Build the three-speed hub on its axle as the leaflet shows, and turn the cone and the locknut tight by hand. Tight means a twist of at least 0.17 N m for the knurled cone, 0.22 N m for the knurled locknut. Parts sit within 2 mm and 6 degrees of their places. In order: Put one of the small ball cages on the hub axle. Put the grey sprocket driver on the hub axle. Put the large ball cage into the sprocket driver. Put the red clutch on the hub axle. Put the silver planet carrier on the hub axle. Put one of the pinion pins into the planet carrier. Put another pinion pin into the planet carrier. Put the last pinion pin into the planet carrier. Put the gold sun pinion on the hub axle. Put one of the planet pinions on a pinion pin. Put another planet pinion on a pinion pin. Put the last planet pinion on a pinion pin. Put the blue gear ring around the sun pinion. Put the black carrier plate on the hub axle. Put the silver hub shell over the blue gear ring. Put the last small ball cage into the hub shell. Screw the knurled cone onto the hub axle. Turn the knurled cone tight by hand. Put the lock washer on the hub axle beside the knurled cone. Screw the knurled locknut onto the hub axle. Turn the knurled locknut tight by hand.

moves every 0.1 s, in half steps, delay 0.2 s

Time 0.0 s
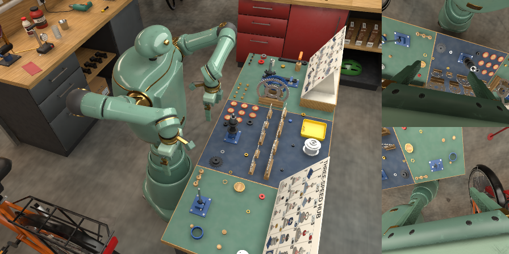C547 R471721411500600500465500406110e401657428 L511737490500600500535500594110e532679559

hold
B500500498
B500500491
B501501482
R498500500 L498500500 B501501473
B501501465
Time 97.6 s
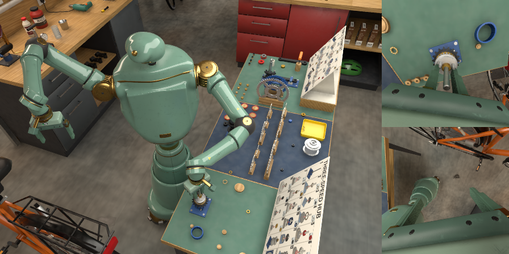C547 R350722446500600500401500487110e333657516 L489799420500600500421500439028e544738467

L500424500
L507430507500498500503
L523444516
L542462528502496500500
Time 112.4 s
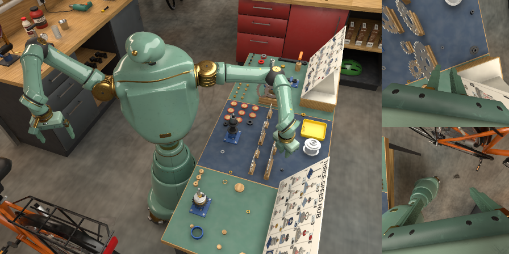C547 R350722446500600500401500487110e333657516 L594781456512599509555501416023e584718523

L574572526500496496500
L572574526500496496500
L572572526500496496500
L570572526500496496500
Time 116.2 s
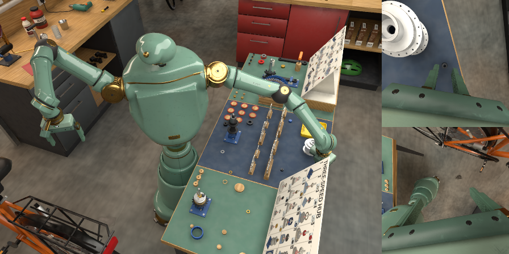C547 R362722442500600500401500487110e344657512 L643818466516598513561500421030e591733509

hold
hold
hold
L500500502
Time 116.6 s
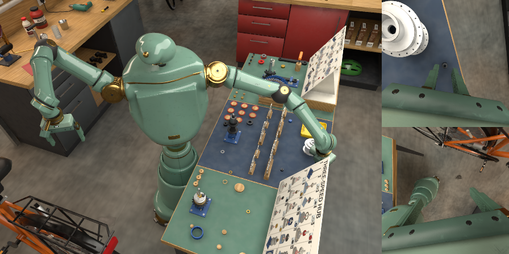C547 R362722442500600500401500487110e344657512 L643818466516598513561500421030e591733509

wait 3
L500516502
L500530504
L498522504
hold
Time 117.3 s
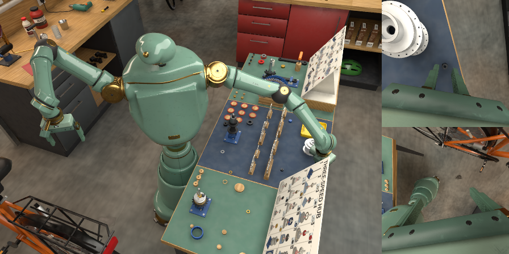C547 R362722442500600500401500487110e344657512 L643821467516598513561500421030e590735507

hold
hold
L500500500500500500478
hold
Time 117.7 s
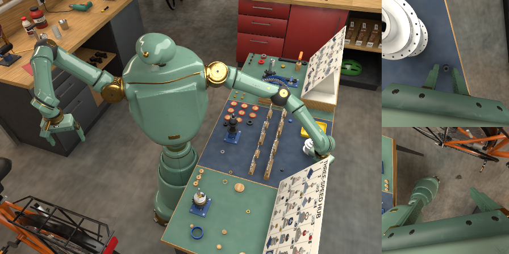C547 R362722442500600500401500487110e344657512 L642822467516598513561500421030e590735507

hold
hold
L500496500
L500480500500500500495
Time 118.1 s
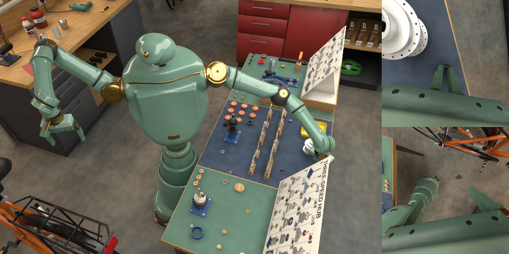C547 R362722442500600500401500487110e344657512 L643823467516598513561500421012e590735507

L500466500
L500464500
L500470502
L500484500
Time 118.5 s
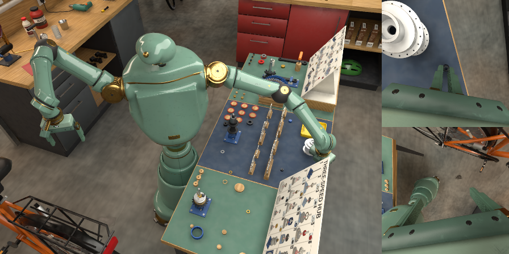C547 R362722442500600500401500487110e344657512 L643817467517598513561500421012e592732510

L500496500
hold
hold
L488486497500504500500
L475474492500506500500
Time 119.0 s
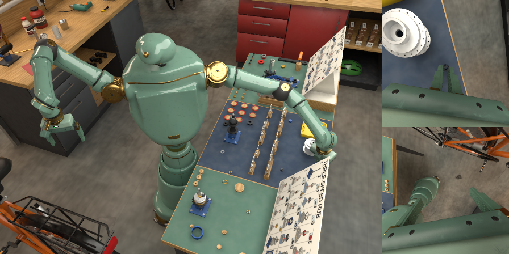C547 R362722442500600500401500487110e344657512 L643815467516598513561500421012e592731511

L455462486500510502500
L433454480500516502500
L420446477500520502500
L412442476500522502500
